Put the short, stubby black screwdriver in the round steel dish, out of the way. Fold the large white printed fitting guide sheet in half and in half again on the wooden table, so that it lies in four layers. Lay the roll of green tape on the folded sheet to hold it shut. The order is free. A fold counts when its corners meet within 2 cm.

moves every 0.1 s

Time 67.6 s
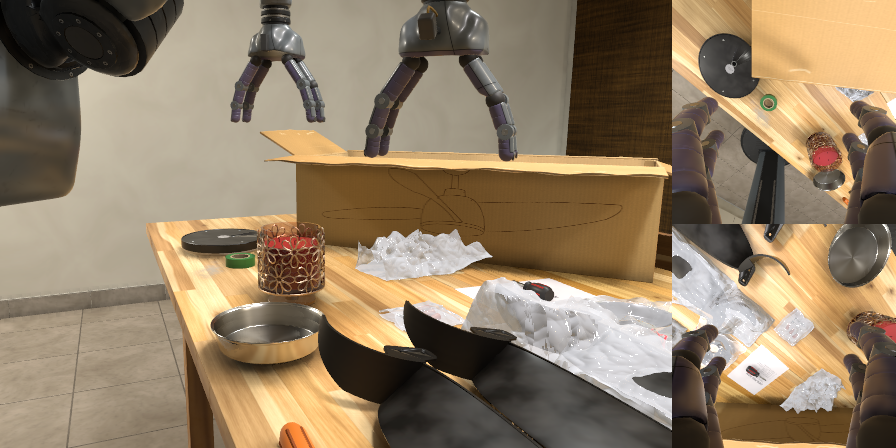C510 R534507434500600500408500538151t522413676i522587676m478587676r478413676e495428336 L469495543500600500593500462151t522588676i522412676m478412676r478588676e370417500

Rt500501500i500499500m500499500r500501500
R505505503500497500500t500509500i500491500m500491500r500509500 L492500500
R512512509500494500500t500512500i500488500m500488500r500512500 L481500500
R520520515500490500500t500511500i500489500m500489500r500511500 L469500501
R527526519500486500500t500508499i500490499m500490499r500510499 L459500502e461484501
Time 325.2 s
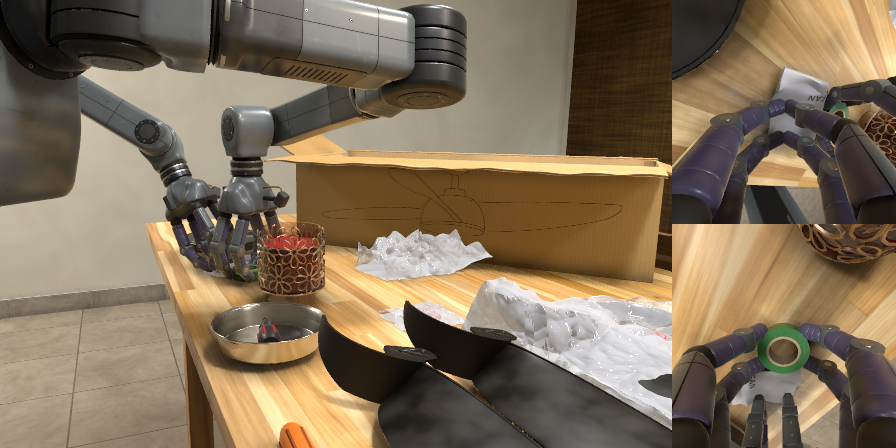C510 R459567504500600500448500415035t523473675i522527675m478531675r478468675e526480426 L439568521546586476571449452000t522507677i522494677m478493677r478506677e318454523

R506490501500498500500
R508489502500497500500
R508490502
R505494502500499500500 L500500500
hold
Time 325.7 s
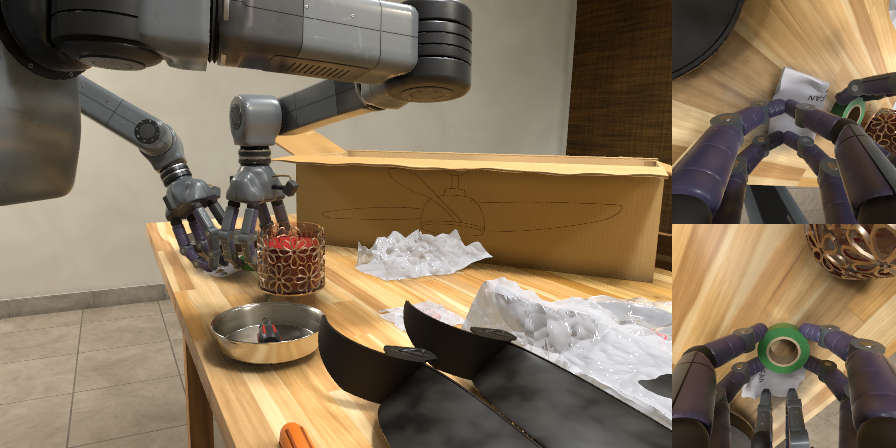C510 R462563505500600500451500413035t523473675i522527675m478531675r478468675e527478424 L439567521546586476571449452000t522507677i522494677m478493677r478506677e318454523

hold
hold
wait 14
R497500500500503500500
R493500500500506500500
R492499500500507499500
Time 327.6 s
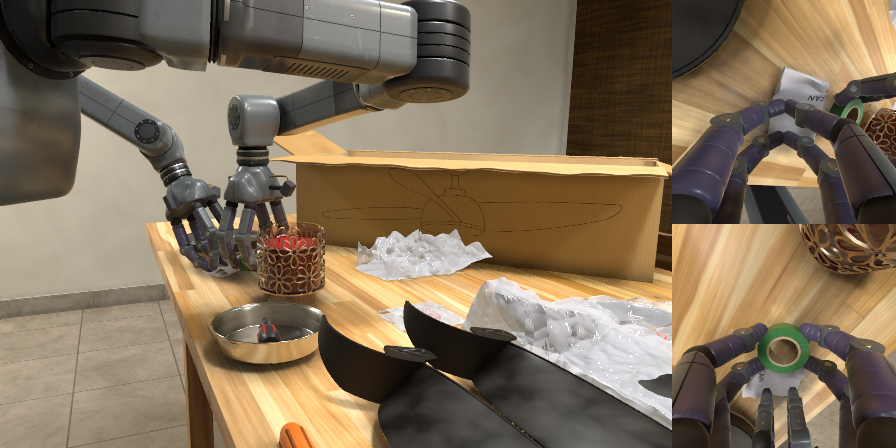C510 R460563505500600500447500415035t523473675i522527675m478531675r478468675e527478425 L439567521546586476571449452000t522507677i522494677m478493677r478506677e318454523

R492499499500507499500
R492499500500507500500
R493500500500507500500
R493500500500507500500
R492500500500507500500
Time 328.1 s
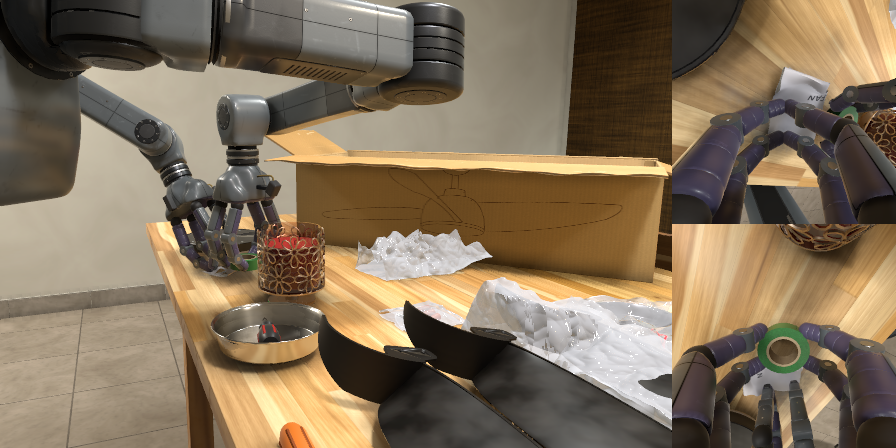C510 R456563505501600500436500423035t523473675i522527675m478531675r478468675e526479427 L439567521546586476571449452000t522507677i522494677m478493677r478506677e318454523

R493501500500506500500
R495502499500505500500
R498505499
R500507499
R501506499
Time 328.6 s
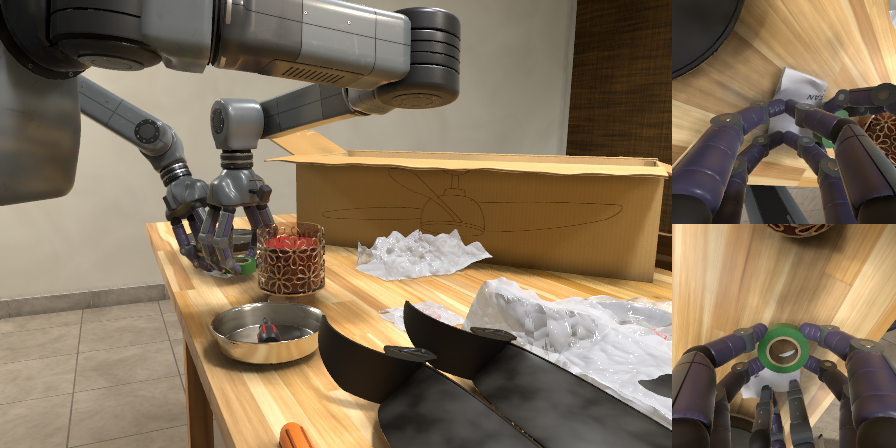C510 R454565505501600500430500428035t523473675i522527675m478531675r478468675e525480429 L439567521546586476571449452000t522507677i522494677m478493677r478506677e318454523

R502506499
R502506498
R502506498
hold
hold
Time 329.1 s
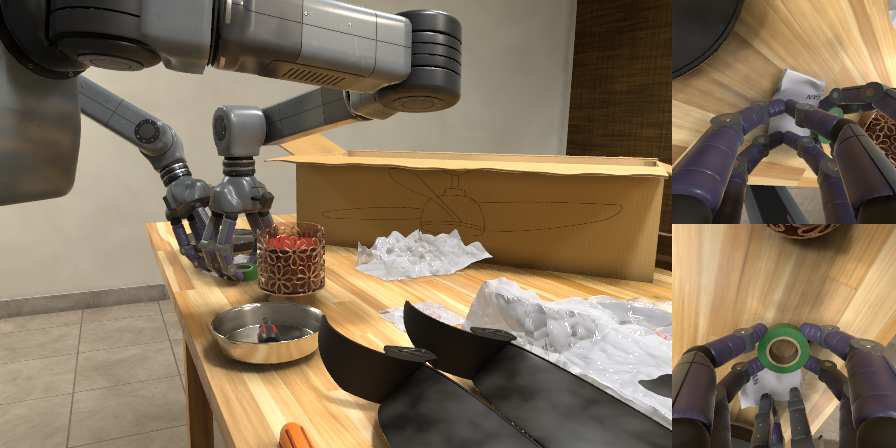C510 R455567504500600500430500428035t523473675i522527675m478531675r478468675e525481428 L439567521546586476571449452000t522507677i522494677m478493677r478506677e318454523

hold
hold
R500501500
hold
R500502500
hold
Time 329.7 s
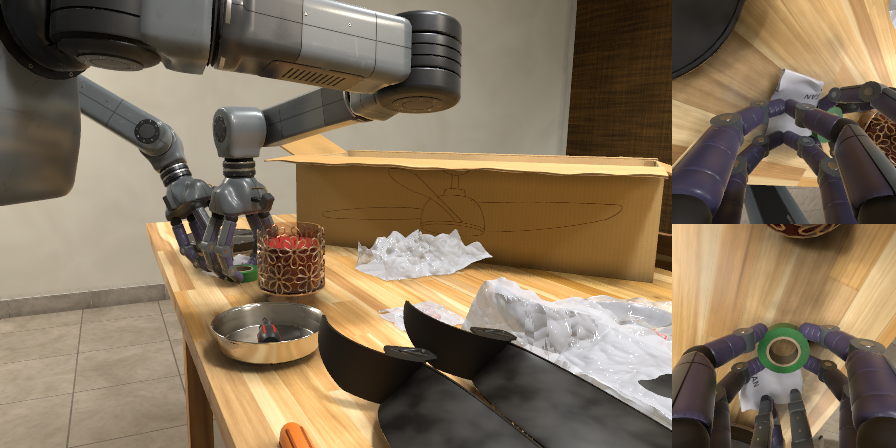C510 R455568504501600500430500428035t523473675i522527675m478531675r478468675e525481428 L439567521546586476571449452000t522507677i522494677m478493677r478506677e318454523

R499501500
R499501500
R500501500
hold
R500501500
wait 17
L500500500502500499500
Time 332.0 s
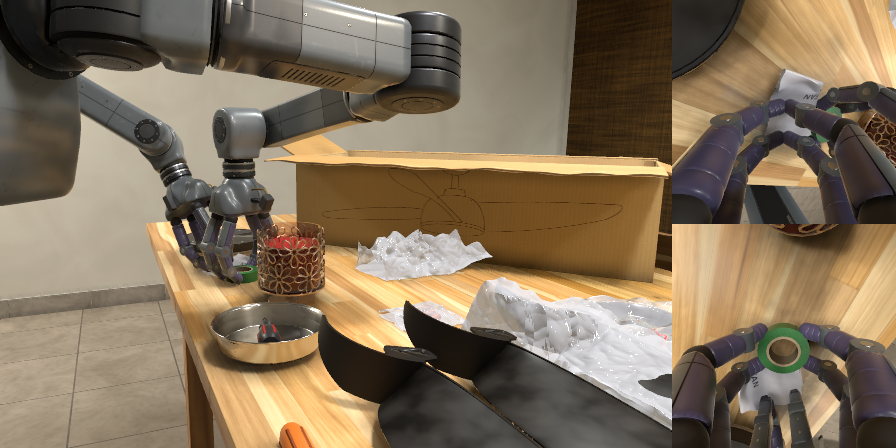C510 R455568504500600500430500428035t523473675i522527675m478531675r478468675e525481428 L439567522546586477571449452000t522507677i522494677m478493677r478506677e318454523

hold
L500500499501500499500
L500501500
L500501500501499500500
L501501499
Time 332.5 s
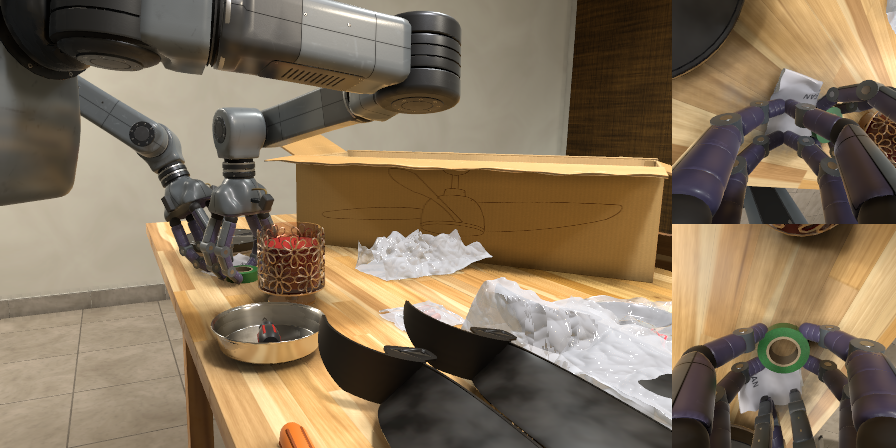C510 R455568504500600500430500428035t523473675i522527675m478531675r478468675e525481428 L439567521547586479571449451000t522507677i522494677m478493677r478506677e318452523

L502502498500499500500
L503502498500499500500
L503502498500499501500
L503502497500498501500
L503502497
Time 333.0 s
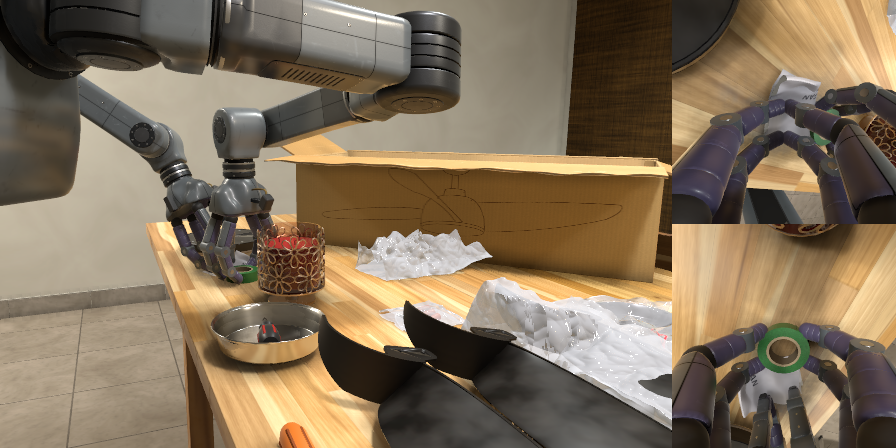C510 R455568504500600500430500428035t523473675i522527675m478531675r478468675e525481428 L440567521546586480573450453000t522507677i522494677m478493677r478506677e319451523

L503502498501498500500
L504502498
L504502497500499500500
L503502498500499501500
L503502498
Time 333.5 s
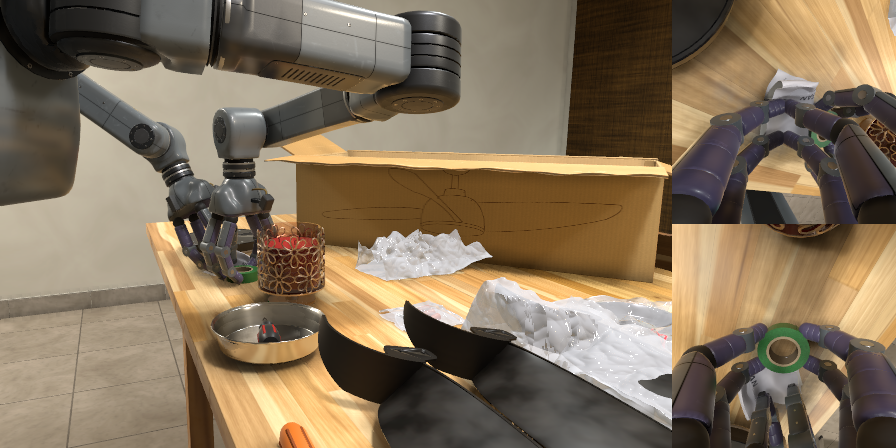C510 R455568504500600500430500428035t523473675i522527675m478531675r478468675e525481428 L441567520546587482574452454000t522507677i522494677m478493677r478506677e322449523

hold
hold
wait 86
L501502499500499499500
L502502498
L503502498
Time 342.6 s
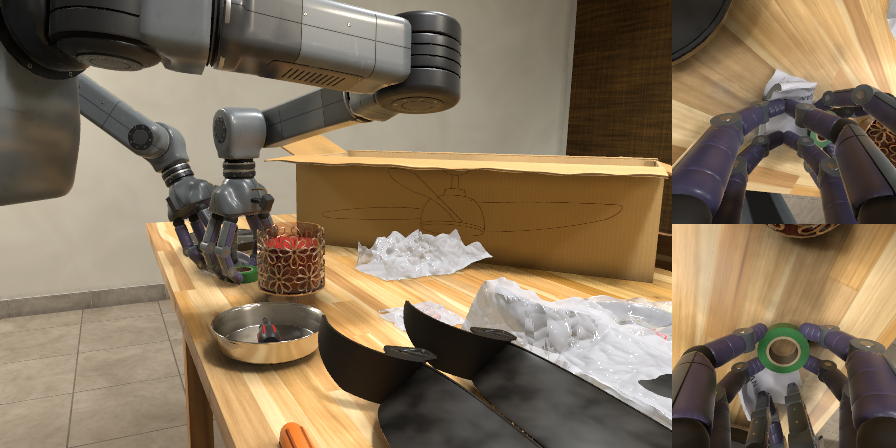C510 R455568504501600500430500428035t523473675i522527675m478531675r478468675e525481428 L442567520546587482574451454000t522507677i522494677m478493677r478506677e322449523

L504502498500499500500
L504502498500498499500
L504502497
L505502497499499499500
L505502498499499499500
